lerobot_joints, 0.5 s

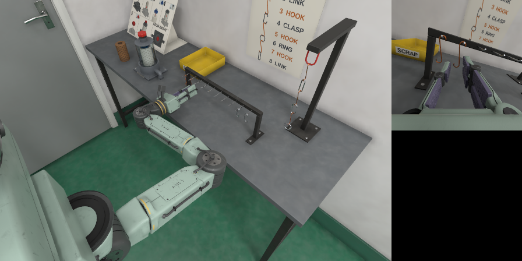R joints 2 75 -94 103 -16 -99 -105, 780 395 86, 100 5 0, 5 -96 28, 26. Torso joints 561. Base. Camera 316 -281 738, 38 54 -75, 78 -62 -5
{"j1.pos": 1.8, "j2.pos": 74.6, "j3.pos": -94.4, "j4.pos": 102.6, "j5.pos": -16.0, "j6.pos": -98.8, "j7.pos": -105.2, "grip.pos": 22, "t1.pos": 561.0, "forward.pos": 0.0, "left.pos": 0.0, "turn_left.pos": 0.0}

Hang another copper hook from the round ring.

{"j1.pos": 1.9, "j2.pos": 74.7, "j3.pos": -94.3, "j4.pos": 102.0, "j5.pos": -15.8, "j6.pos": -97.9, "j7.pos": -105.1, "grip.pos": 8, "t1.pos": 561.0, "forward.pos": 0.1, "left.pos": 0.1, "turn_left.pos": 0.0}
